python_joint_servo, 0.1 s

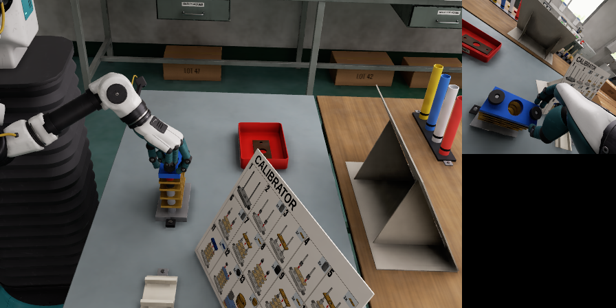R joints 2 40 119 24 -82 32, 444 -393 965, 0 0 -100, 96 -27 0, 42, tips 14 18 124, 24 75 125, 6 75 125, -10 40 64, -22 39 59. Torso joints 400. Base. Camera 498 -1347 1683, 8 81 -58, 100 -8 3
arm.servo_j([0.044, 0.700, 2.074, 0.414, -1.436, 0.564])
arm.gripper.move(0.042)
arm.move_thumb(0.014, 0.018, 0.124)
arm.move_index(0.024, 0.075, 0.125)
arm.move_middle(0.006, 0.075, 0.125)
arm.move_ring(-0.010, 0.040, 0.064)
arm.move_little(-0.022, 0.039, 0.059)
torso.move(0.400)
base.move(0.000, 0.000, 0.000)

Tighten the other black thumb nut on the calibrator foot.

arm.servo_j([0.030, 0.732, 2.076, 0.461, -1.403, 0.548])
arm.move_index(0.024, 0.076, 0.125)
arm.move_ring(-0.010, 0.040, 0.065)
base.move(0.000, 0.000, -0.001)
